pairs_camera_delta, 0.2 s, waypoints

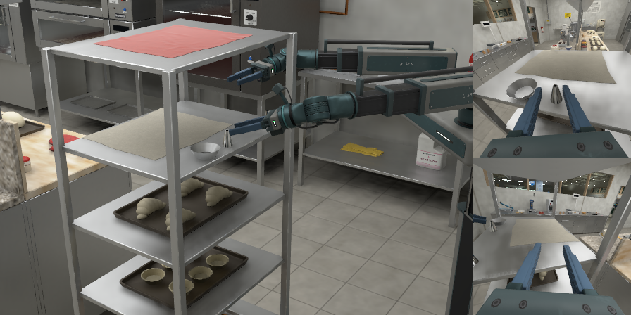R -3 -262 2099, -79 38 -48, -59 -30 75, 44. L -1 -81 1750, -90 20 38, 29 -36 88, 41. Camera 1954, -1 -93 -38

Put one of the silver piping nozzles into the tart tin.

R: position x=+9 y=+8 z=-12 rotation rx=+0.5 ry=-4.4 rz=-2.3 | L: position x=-6 y=+8 z=+11 rotation rx=-1.2 ry=+1.0 rz=-2.5
